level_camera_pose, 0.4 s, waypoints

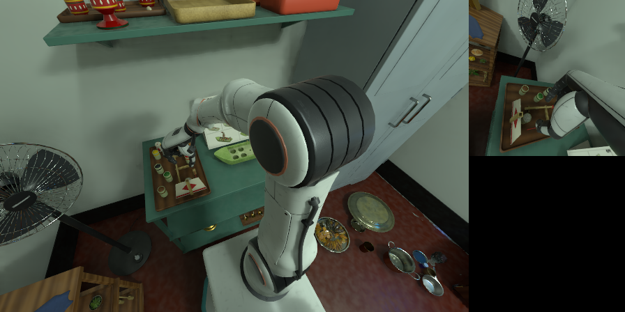R -225 587 466, 1 100 0, -98 1 20, 34, tips 22 28 176, 21 105 178, 9 61 105, -14 57 94, -30 56 84. Base. Camera 788, 0 76 65, 100 0 0
R444647366501600500402501520034t500500500i500500500m500500500r500500500l500500500 B500500500

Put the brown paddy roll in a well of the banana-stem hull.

R421651360500600500400500495034l501499500
